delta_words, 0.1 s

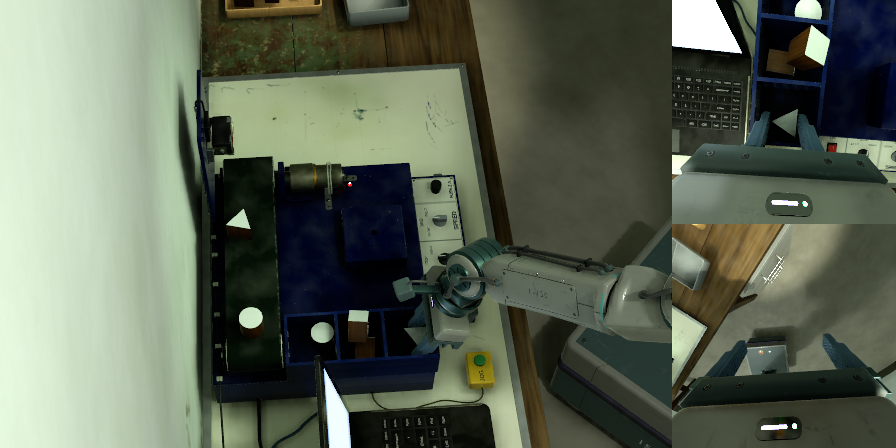R 421 1275 1726, 0 100 0, 66 0 75, 110. L 118 1516 773, -34 94 -3, -7 0 100, 39. Camera 2386, 0 84 54, 100 0 0

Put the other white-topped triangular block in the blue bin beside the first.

R right 0 tipaway 0 L up 15 near 1 tipaway 0
